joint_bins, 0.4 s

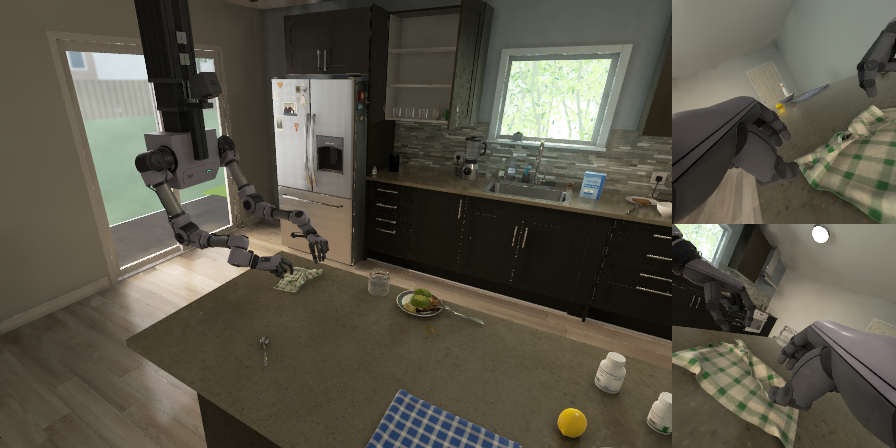R joints 14 -5 84 43 -38 -41, 629 -108 54, 45 38 -81, 77 29 57, 34, tips 15 22 124, 23 71 125, 5 71 125, -11 40 66, -27 38 60. L joints 31 -6 60 53 -38 -54, 698 62 58, 40 -42 -81, -73 38 -56, 34, tips 15 -23 125, 23 -71 125, 5 -71 125, -11 -40 66, -27 -38 60. Torso joints 600. Base. Camera 1436 -1276 852, -40 84 -37, 90 43 0

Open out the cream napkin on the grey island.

129 128 117 136 136 121 92 128 128 128 128 128 128 128 128 128 128 128 128 128 128 128 140 131 100 150 135 105 91 128 128 128 128 128 128 128 127 129 128 128 128 128 128 128 128 128 128 128
